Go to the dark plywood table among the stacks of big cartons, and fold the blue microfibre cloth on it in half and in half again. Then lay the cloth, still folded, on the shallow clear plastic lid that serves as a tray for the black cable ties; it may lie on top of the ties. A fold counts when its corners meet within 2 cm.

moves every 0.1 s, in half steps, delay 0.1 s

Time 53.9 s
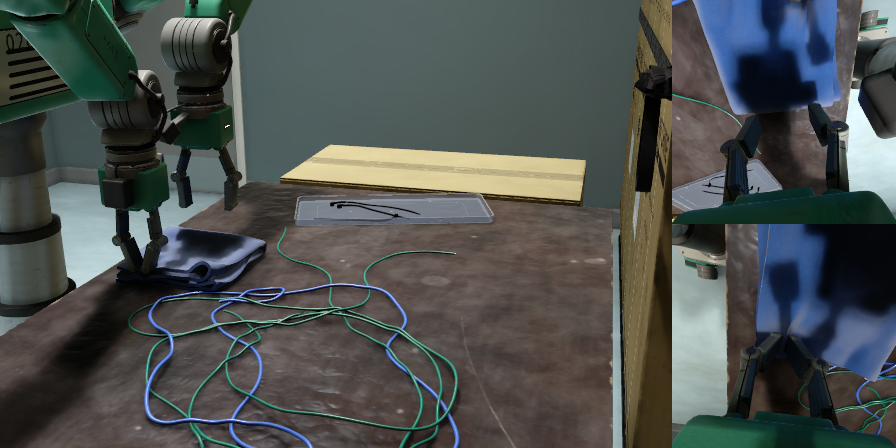C519 R437589486500600500595500468006e420482422 L455577513500600500403500523056e472473580

R504486489498500499490
R506498489
R505508493
hold
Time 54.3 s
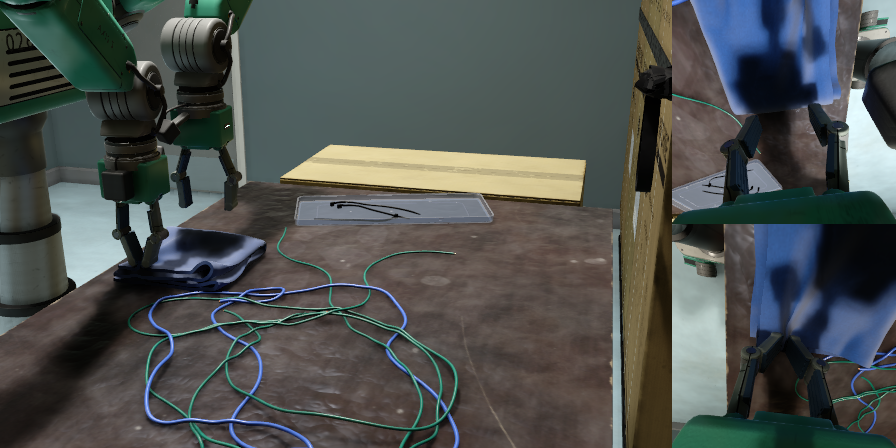C519 R438588484500600500595500468005e419482421 L455577513500600500403500523056e472473580

R499500502
hold
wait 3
R497498501500500500517
hold
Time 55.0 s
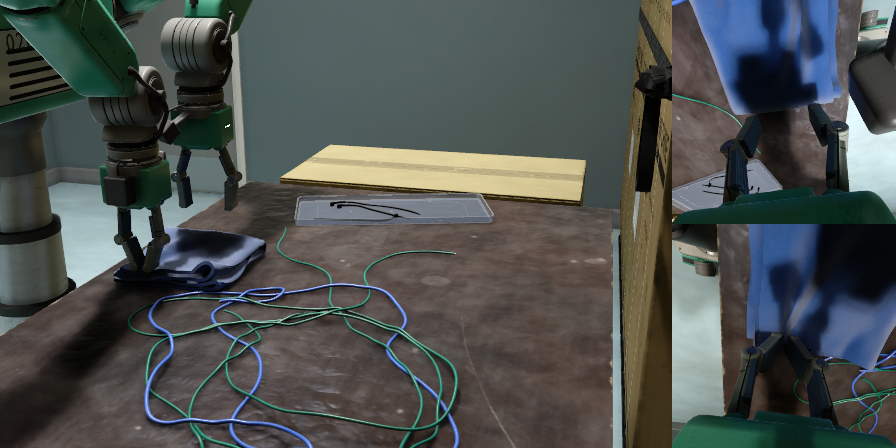C519 R438588484500600500595500468005e419482420 L455577513500600500403500523056e472473580

hold
R499498504
hold
hold
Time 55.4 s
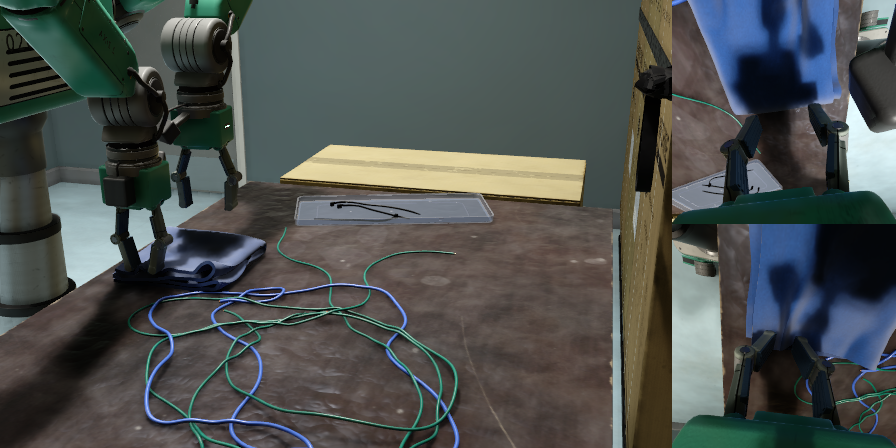C519 R438589484500600500595500468022e419482421 L455577513500600500403500523056e472473580

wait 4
R499480502
R499452502e479478488
R498434493500504500500e462470476
R497430471500508500500
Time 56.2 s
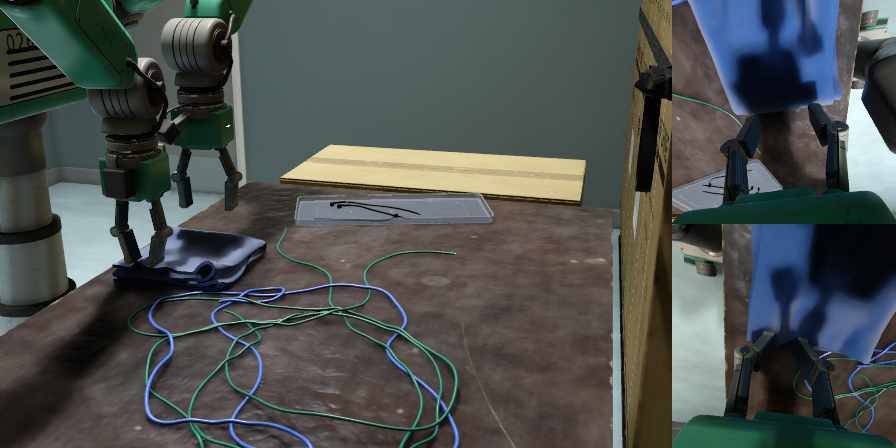C519 R439582484500600500595500468022e415478418 L455577513500600500403500523056e472473580

R496434452500512500500
R495444441500514500500
R497456444499514502500
R498464453499512502500e447500464
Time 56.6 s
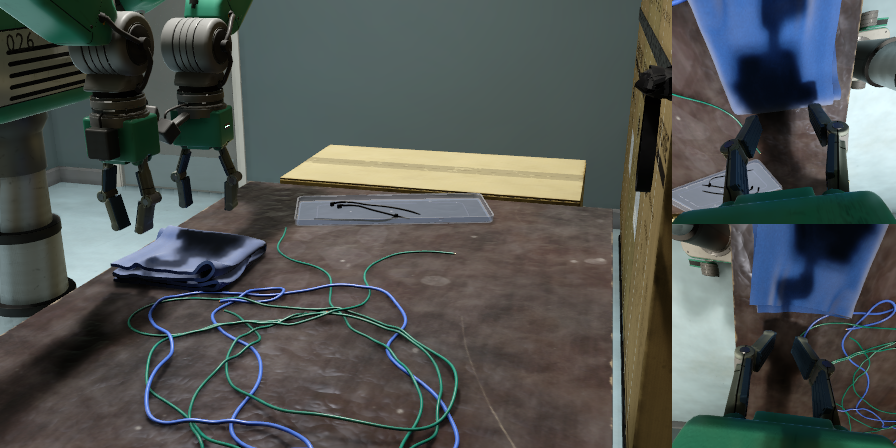C519 R438570473500600500591500460022e399472409 L455577512500600500403500523056e472473580

R498476470497508501500e466504475
R498488489498504499500
hold
hold
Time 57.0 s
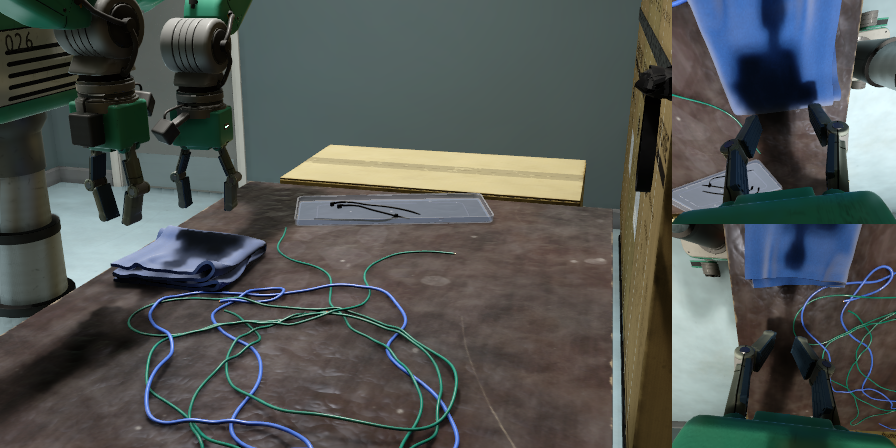C519 R438566467500600500589500455022e395473406 L455577512500600500403500523056e472473580

hold
L497520501500504500488
R499496502 L497542501500506500500
L497550503500506500500
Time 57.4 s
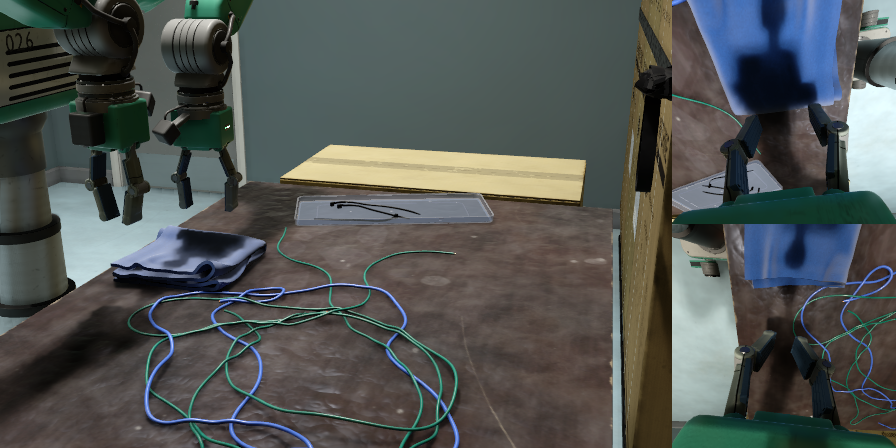C519 R438566467500600500589500455022e395472406 L455580512500600500403500525056e472476578

L497546503498506499500
L497538503e505530485
L497526501e506526489
L499512502
